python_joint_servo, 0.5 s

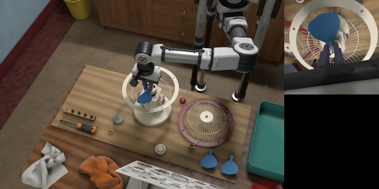R joints -24 108 85 101 -109 -91 -79, 670 -242 229, 0 0 -100, 1 -100 0, 13. Torso joints 686. Base. Camera 1351 94 1297, -49 -27 -83, -37 93 -8
arm.servo_j([-0.410, 1.889, 1.480, 1.764, -1.901, -1.596, -1.381])
arm.gripper.move(0.013)
torso.move(0.686)
base.move(0.000, 0.000, 0.000)

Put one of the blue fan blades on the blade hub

arm.servo_j([-0.409, 1.883, 1.485, 1.767, -1.894, -1.591, -1.384])
arm.gripper.move(0.010)
